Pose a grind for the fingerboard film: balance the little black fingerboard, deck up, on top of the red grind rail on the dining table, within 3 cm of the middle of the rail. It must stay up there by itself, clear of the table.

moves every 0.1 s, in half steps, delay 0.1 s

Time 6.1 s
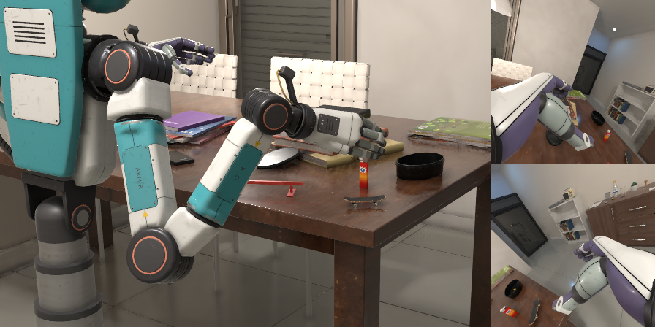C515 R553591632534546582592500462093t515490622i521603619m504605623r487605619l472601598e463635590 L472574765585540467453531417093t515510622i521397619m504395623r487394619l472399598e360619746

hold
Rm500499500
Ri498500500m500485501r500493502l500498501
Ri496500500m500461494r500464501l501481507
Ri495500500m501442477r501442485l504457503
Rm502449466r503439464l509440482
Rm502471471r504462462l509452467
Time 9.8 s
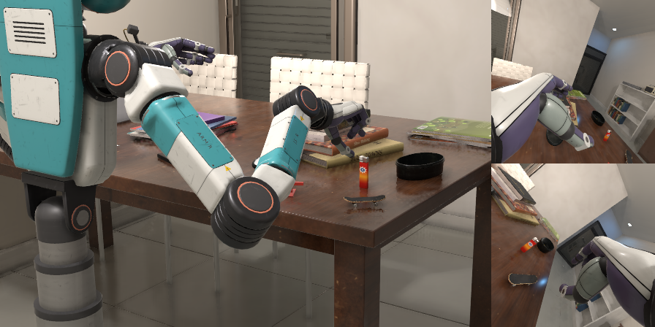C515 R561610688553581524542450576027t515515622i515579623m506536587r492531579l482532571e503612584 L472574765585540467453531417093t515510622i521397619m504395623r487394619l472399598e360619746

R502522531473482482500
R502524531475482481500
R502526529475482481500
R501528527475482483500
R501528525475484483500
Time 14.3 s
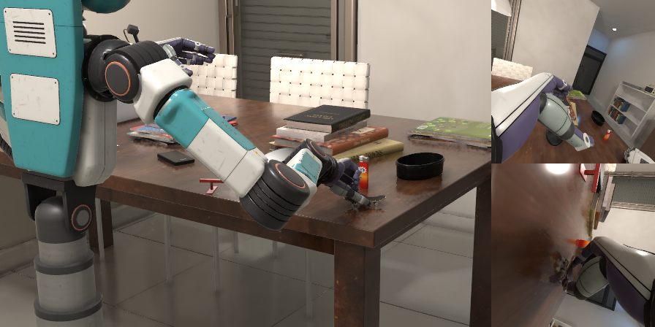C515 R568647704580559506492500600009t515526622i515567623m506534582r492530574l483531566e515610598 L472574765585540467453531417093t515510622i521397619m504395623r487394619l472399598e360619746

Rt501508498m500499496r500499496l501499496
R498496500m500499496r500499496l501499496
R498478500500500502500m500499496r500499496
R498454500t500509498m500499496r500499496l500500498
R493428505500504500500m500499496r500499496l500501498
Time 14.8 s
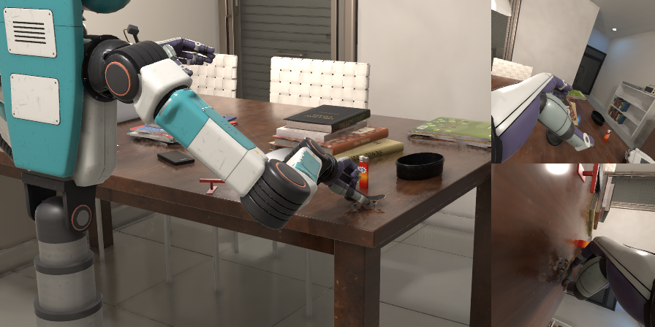C515 R567644704580560506492500600009t516525622i515566623m507532576r492529569l484530560e516607597 L472574765585540467453531417093t515510622i521397619m504395623r487394619l472398598e360619746

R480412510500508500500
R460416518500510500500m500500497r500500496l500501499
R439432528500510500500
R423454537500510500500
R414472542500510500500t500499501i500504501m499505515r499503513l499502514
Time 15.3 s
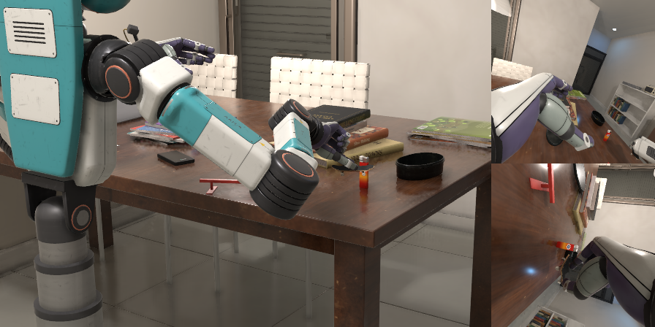C515 R557623709580560500500500600000t515532621i516560622m507532572r492528565l483531557e518610606 L472574765585540467453531417093t515510622i521397619m504395623r487394619l472399598e360619746

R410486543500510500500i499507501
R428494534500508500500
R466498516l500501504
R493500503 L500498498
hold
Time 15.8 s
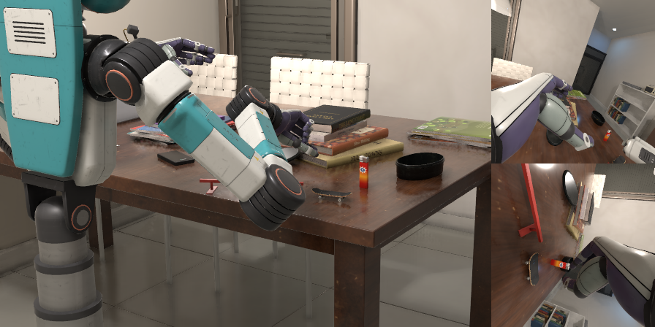C515 R540621717580560495506500600007t515530622i515566623m506536586r491531578l482533570e514618619 L472574765585540467453531417093t515510622i521397619m504395623r487394619l472398598e360619746

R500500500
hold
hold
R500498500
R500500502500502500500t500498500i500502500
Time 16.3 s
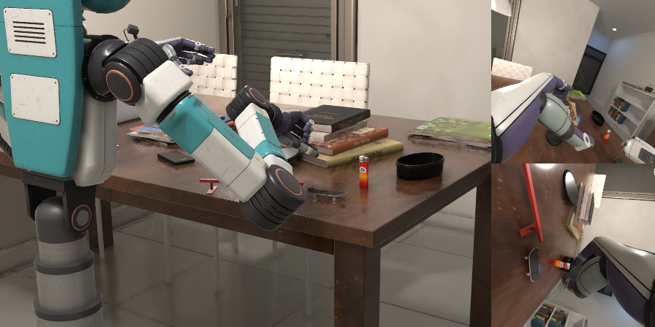C515 R540621716580560495506500600007t515529622i515566623m506537587r491531579l482533570e514618619 L472574765585540467453531417093t515510622i521397619m504395623r487394619l472398598e361619746

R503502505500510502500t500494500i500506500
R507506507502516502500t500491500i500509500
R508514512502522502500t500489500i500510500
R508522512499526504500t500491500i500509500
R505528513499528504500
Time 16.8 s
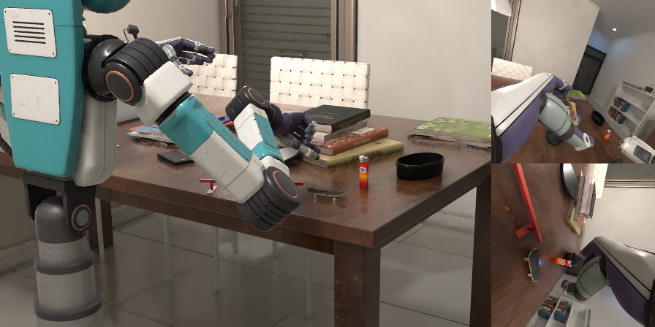C515 R541624718577562485520499598022t515519622i515576623m506537587r491531579l482533570e510622628 L472574765585540467453531417093t515510622i521397619m504395623r487394619l472398598e361619746

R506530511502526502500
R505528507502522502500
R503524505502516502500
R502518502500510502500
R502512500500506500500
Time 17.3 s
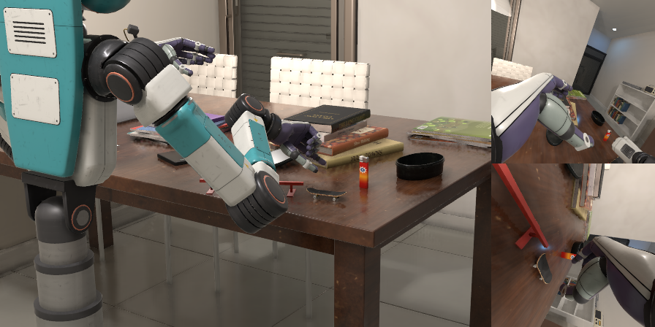C515 R542631720570564470540500592028t515515622i515580623m506537587r491531579l482533570e506626635 L472574765585540467453531417093t515510622i521397619m504395623r487394619l472398598e361619746

hold
hold
hold
hold
R502514498
R507528495
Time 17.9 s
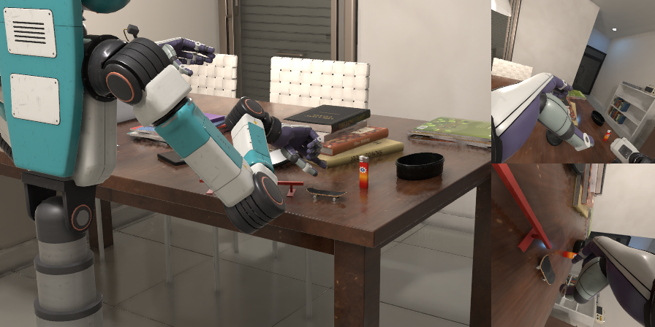C515 R543633720570564469541500591028t515515622i515580623m506537587r491531579l482533570e505626635 L472574765585540467453531417093t515510622i521397619m504395623r487394619l472398598e361619746

R514542493
R516550493
R513544495
R509532496
R505522497
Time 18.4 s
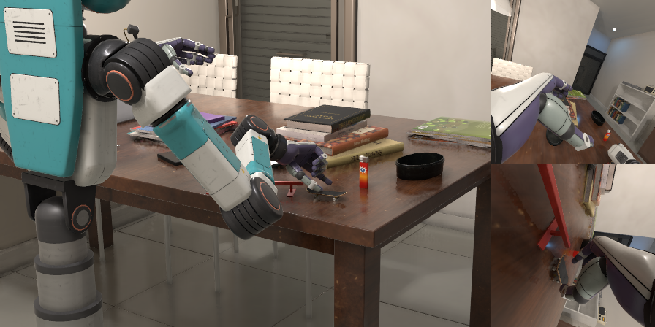C515 R546644719570564468542500591028t515515622i515580623m506537587r491531579l482533570e503628631 L472574765585540467453531417093t515510622i521397619m504395623r487394619l472398598e360619746

R503512496
R500504498
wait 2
R500500500
Rt500502500i500502500
Rt500506500i500498500
Rt500509500i500495500
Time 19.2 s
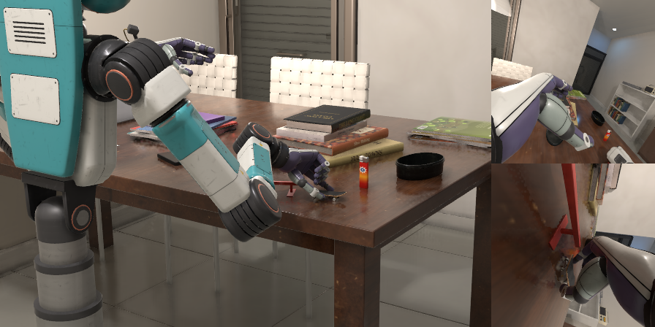C515 R547647718570564468541500591028t515516622i515581623m506537587r491531579l482533570e503628630 L472574765585540467453531417093t515510622i521397619m504395623r487394619l472398598e361619746

Rt500510500i500492500
Ri500492500
Rt500501500i500493500
Rt500502500i500492500
Rt500501500i500496500
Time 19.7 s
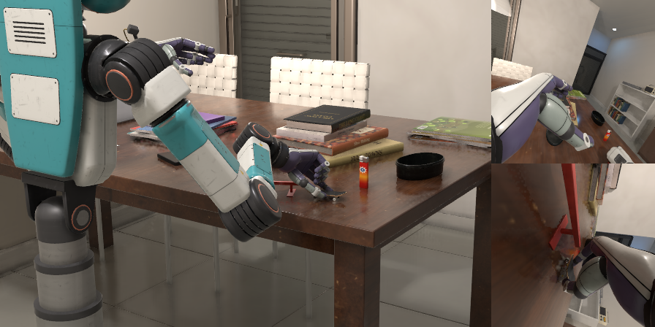C515 R547647718570564468541500591013t515526622i515570623m506537587r491531579l482533570e503628630 L472574765585540467453531417093t515510622i521397619m504395623r487394619l472398598e361619746

Rt500504499i500493499m500499499r500500498l501500499
Rt501510497i501490498m501498496r500499496l501499496
Rl502499496
Rt501510497m500498496r500499496l502499496
Ri501491499m500498496r500499496l501499496
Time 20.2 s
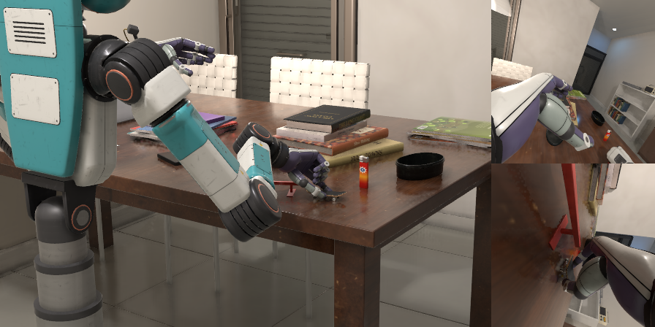C515 R547647718570564468541500591010t515527622i515567623m507535583r491531576l483532567e503628630 L472574765585540467453531417093t515510622i521397619m504395623r487394619l472398598e361619746

Rm500498496r500499496l501499496
Ri501490499m500499496r500499496l501499496
R500496500t500508498m500499496r500499496l501500496
R498478500m500499496r500499496
R498456500m500499496r500499496l500500498
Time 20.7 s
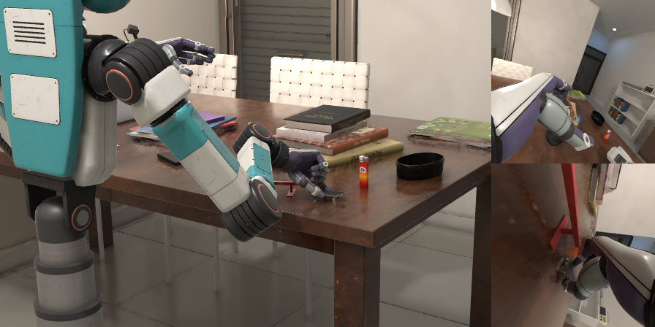C515 R547647718570564468541500591009t515526622i515566623m507533578r492529571l484530561e503628630 L472574765585540467453531417093t515510622i521397619m504395623r487394619l472399598e361619746

R493432503498496500500m500499496r500499496l500500498e522484513
R482416507498492502500e525480517
R459422512500490502500m500500497r500500496l500501499
R439438518500488500500
R423462525500488500500
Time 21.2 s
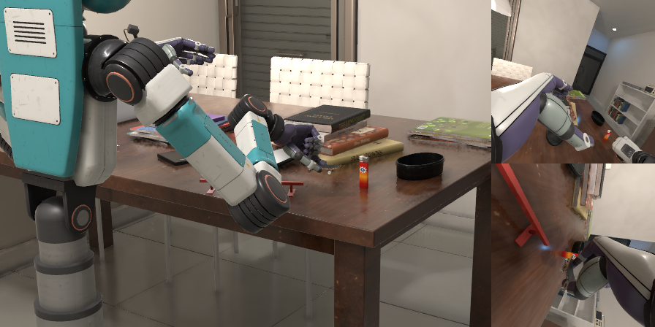C515 R542629720571565472536500593008t515526622i515566623m507532573r492528566l483531557e507625634 L472574765585540467453531417093t515510622i521397619m504395623r487394619l472399598e361619746

R415482527500488500500m500500498r500501497
R410498530500488500500
R410508530500490500500
R410518529500492500500
R415524525500490500500e466514526
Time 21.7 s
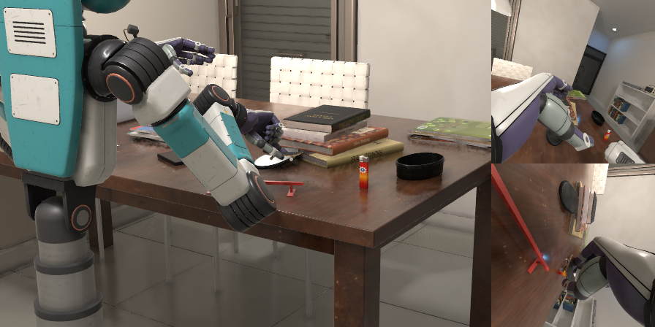C515 R516625729574564481525500597009t515526622i515566623m507532570r492529564l483531556e497629646 L472574765585540467453531417093t515510622i521397619m504395623r487394619l472398598e361619746

R430530520498490500500
R448532516500492502500
R467530510500494502500
R485524503500496500500
R496514501
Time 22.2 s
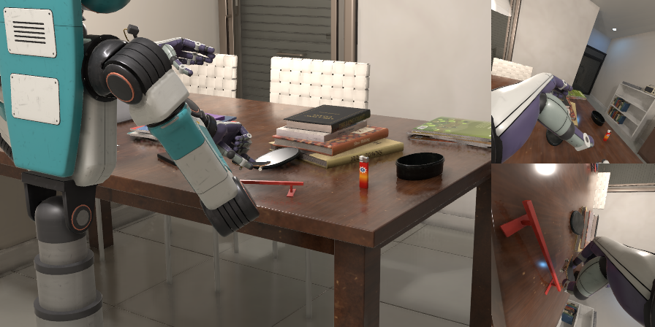C515 R501633734575564486518501598009t515526622i515566623m507532570r492529564l483531556e492632647 L472574765585540467453531417093t515510622i521397619m504395623r487394619l472398598e361619746

hold
hold
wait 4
R500498498
hold
hold
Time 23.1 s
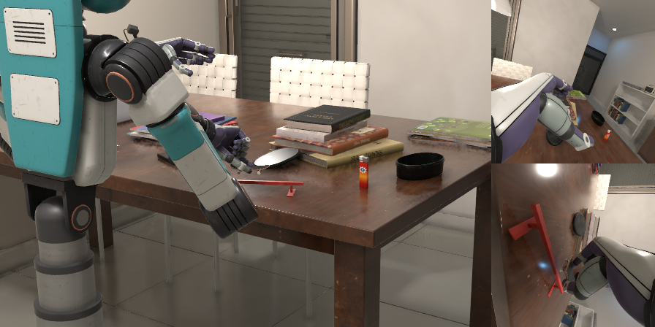C515 R501635734575564486517501599009t515526622i515566623m507532570r492529564l483531556e492632647 L472574765585540467453531417093t515510622i521397619m504395623r487394619l472398598e360619746

hold
R502510502
R503522505502502500500
R504524503
R502520500
R500512500500500498500
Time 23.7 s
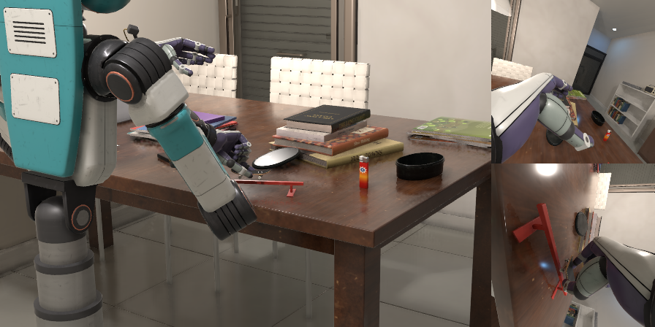C515 R502639734575565486518500598009t515526622i515566623m507532570r492529564l483531556e491633645 L472574765585540467453531417093t515510622i521397619m504395623r487394619l472398598e361619746

R498506500
R498504500
hold
hold
Rt501507498i501494499r500500499
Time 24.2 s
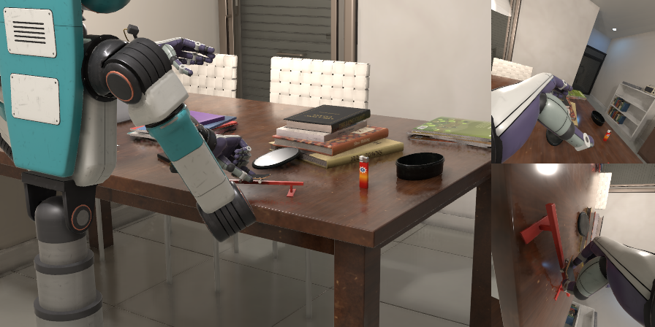C515 R502641734576564486518500598009t515526622i515566623m507532570r492529564l483531556e491633645 L472574765585540467453531417093t515510622i521397619m504395623r487394619l472398598e361619746

Rt500502500i500498500l500500501
Rt500499500i500501500r499500500l500500499
Rr499500500l501500500
Rt500499500i500501500r500500499l501500500
Ri500501500r501500500l500500501
Rt501497500i500503500
Rt501494500i500508500m500500503r500500503l500500502
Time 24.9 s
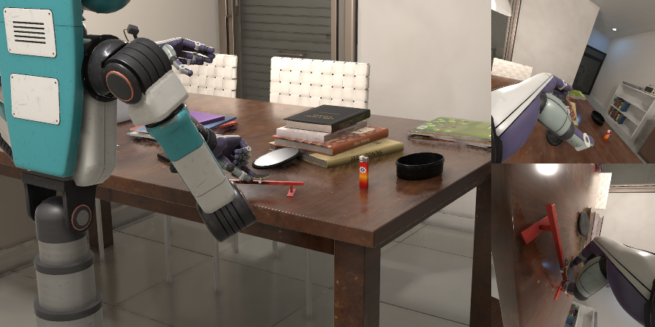C515 R502641734575564486518500598012t514523622i515568623m507532570r492529564l483531556e491633645 L472574765585540467453531417093t515510622i521397619m504395623r487394619l472399598e361619746

Rt501491500i500510500m500502507r499500503l500499506
Ri500509500m500500509r499501509l500500510
Rt500496500m500502510l500500506
Rt500499500m500502506r500501504l500501508
Rm499503507r500501503l500501506
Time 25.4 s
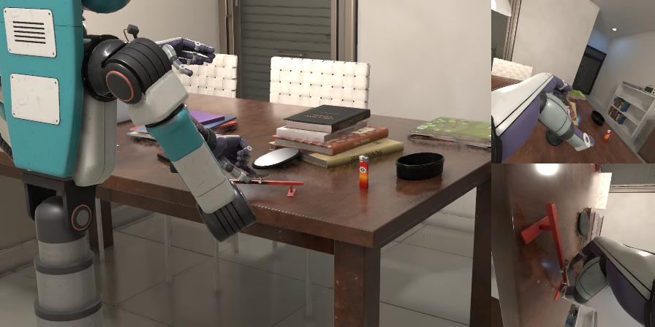C515 R502641734575564486518500598027t515515622i515579623m507533581r492530573l482531565e491633645 L472574765585540467453531417093t515510622i521397619m504395623r487394619l472398598e361619746

Rm499501503r500501503
Rm500501503r499501503
Rm500501502l500501502
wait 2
R500496500
R500488500
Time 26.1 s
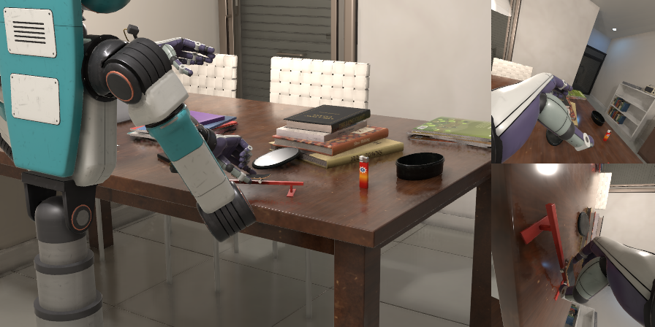C515 R502641734576564486518500598028t515515622i515580623m506536587r491531578l482532570e491633645 L472574765585540467453531417093t515510622i521397619m504395623r487394619l472398598e361619746

R498478500
R492464500
R485448503
R470434506e496488548
R458426508
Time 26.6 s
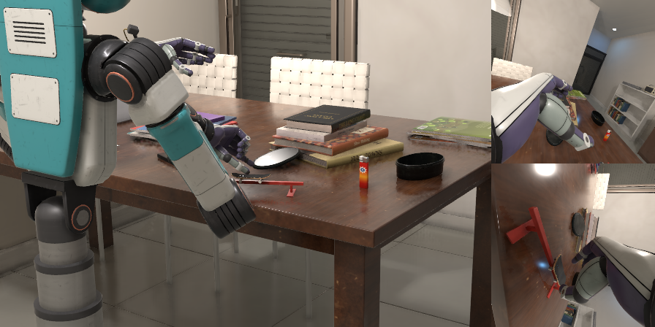C515 R499631735575564486518500598028t515515622i515580623m506536587r491531578l482532570e490632652 L472574765585540467453531417093t515510622i521397619m504395623r487394619l472398598e361619746

R458440508
R466460505
R481480502
hold
hold
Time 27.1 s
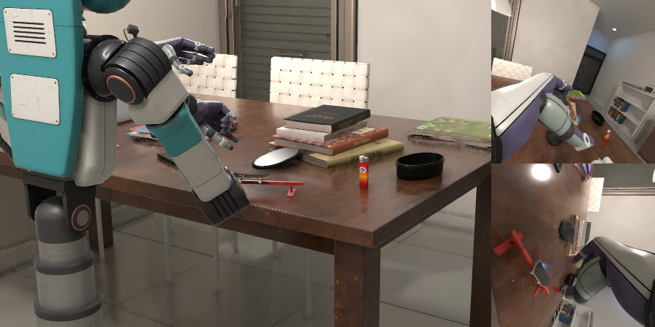C515 R491619736575564486518500598028t515515622i515580623m506536587r491531578l482532570e487630661 L472574765585540467453531417093t515510622i521397619m504395623r487394619l472398598e361619746

hold
hold
hold
hold
hold
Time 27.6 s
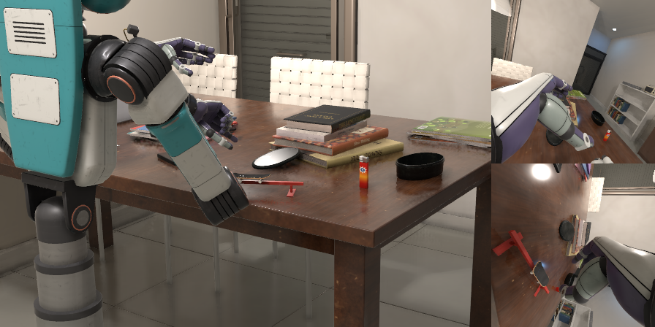C515 R491619736575564486518500598028t515515622i515580623m506536587r491531578l482532570e487630661 L472574765585540467453531417093t515510622i521397619m504395623r487394619l472399598e361619746

hold
hold
hold
hold
hold
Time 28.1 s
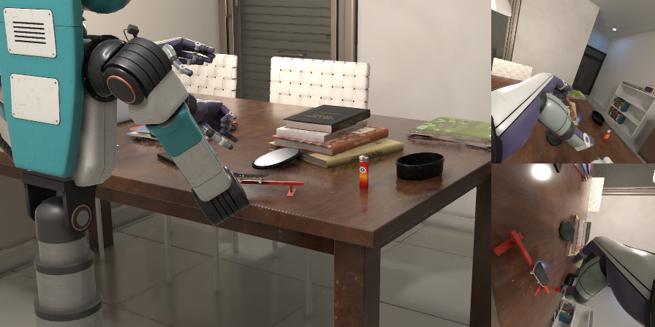C515 R491619736575564486518500598028t515515622i515580623m506536587r491531578l482532570e487630661 L472574765585540467453531417093t515510622i521397619m504395623r487394619l472398598e361619746

done
